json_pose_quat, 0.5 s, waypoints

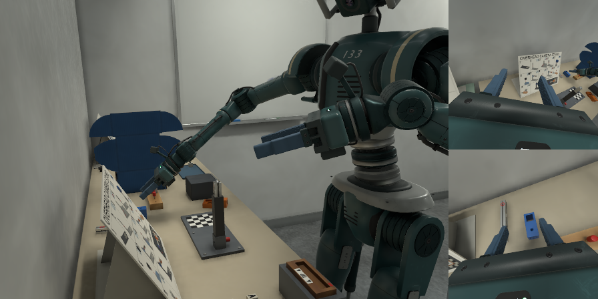R 587 -461 103, 76 -7 -65, -11 -99 -2, 64. L 442 286 404, 81 -50 -30, -53 -85 0, 65. Base. Camera 675 811 526, -29 -93 -22, -95 30 -3
{"right": {"position": [0.587, -0.461, 0.103], "rotation": [0.016, 0.905, -0.054, 0.421], "gripper": 0.064}, "left": {"position": [0.442, 0.286, 0.404], "rotation": [0.161, 0.776, -0.224, 0.568], "gripper": 0.065}, "base": [0.000, 0.000, 0.000]}

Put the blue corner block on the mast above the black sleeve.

{"right": {"position": [0.613, -0.478, 0.027], "rotation": [0.027, 0.905, -0.052, 0.421]}}
